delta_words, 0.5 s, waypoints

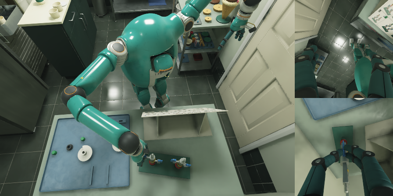R -41 750 134, 16 99 0, 15 -2 99, 1, tips 0 -9 145, 12 8 146, -12 10 146. L 435 579 695, 0 100 0, -83 0 -55, 126, tips 0 75 145, 12 -74 147, -12 -74 147. Base. Camera 939, -3 86 51, 100 3 0

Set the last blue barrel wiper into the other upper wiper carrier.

R down 2 tipaway 0 close 1t500509496i500495498m500489496 B500500500
